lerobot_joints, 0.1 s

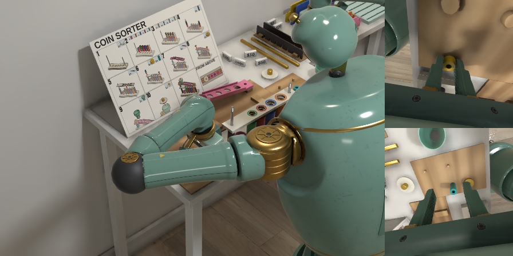R joints 127 64 -91 125 -116 124 109, 428 -274 157, 0 -1 -100, -100 0 0, 45. L joints 103 65 -94 142 112 -86 10, 372 188 19, 0 -26 -97, 100 0 0, 19. Torso joints 181. Base. Camera -605 1068 1241, 59 -49 -64, -64 -77 0
{"right_j1.pos": 127.0, "right_j2.pos": 64.2, "right_j3.pos": -90.6, "right_j4.pos": 125.0, "right_j5.pos": -115.8, "right_j6.pos": 124.3, "right_j7.pos": 108.6, "right_grip.pos": 41, "left_j1.pos": 102.8, "left_j2.pos": 65.5, "left_j3.pos": -94.0, "left_j4.pos": 141.5, "left_j5.pos": 112.1, "left_j6.pos": -85.9, "left_j7.pos": 10.5, "left_grip.pos": 17, "t1.pos": 181.3, "forward.pos": 0.0, "left.pos": 0.0, "turn_left.pos": 0.0}

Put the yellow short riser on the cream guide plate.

{"right_j1.pos": 127.0, "right_j2.pos": 64.2, "right_j3.pos": -90.6, "right_j4.pos": 125.0, "right_j5.pos": -115.8, "right_j6.pos": 124.3, "right_j7.pos": 108.6, "right_grip.pos": 41, "left_j1.pos": 106.4, "left_j2.pos": 65.6, "left_j3.pos": -92.4, "left_j4.pos": 141.7, "left_j5.pos": 117.9, "left_j6.pos": -88.3, "left_j7.pos": 11.5, "left_grip.pos": 15, "t1.pos": 181.4, "forward.pos": 0.0, "left.pos": 0.1, "turn_left.pos": 0.0}
